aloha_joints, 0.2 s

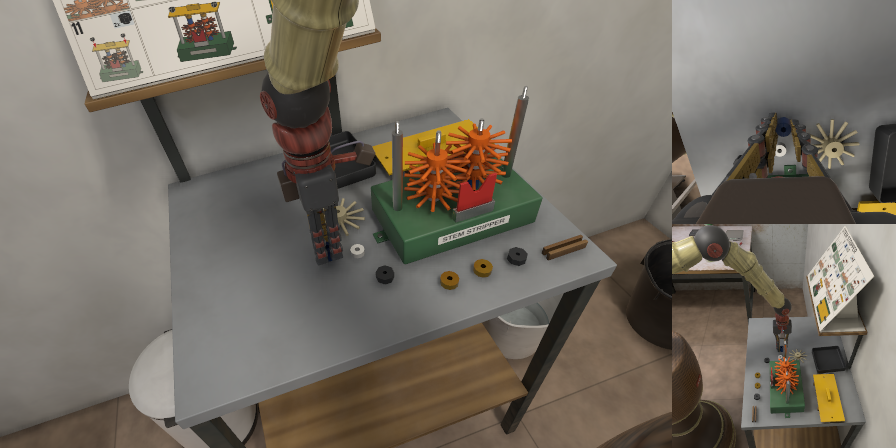R joints -22 35 30 84 0 31 -72, 594 225 32, 0 0 -100, 100 7 0, 21. Torso joints 255. Base. Camera 125 263 545, 70 -9 -71, -24 -97 -11
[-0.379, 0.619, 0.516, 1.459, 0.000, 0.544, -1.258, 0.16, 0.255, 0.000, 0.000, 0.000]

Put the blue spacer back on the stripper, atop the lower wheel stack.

[-0.379, 0.587, 0.506, 1.474, 0.000, 0.570, -1.258, 0.09, 0.255, 0.000, 0.000, 0.000]
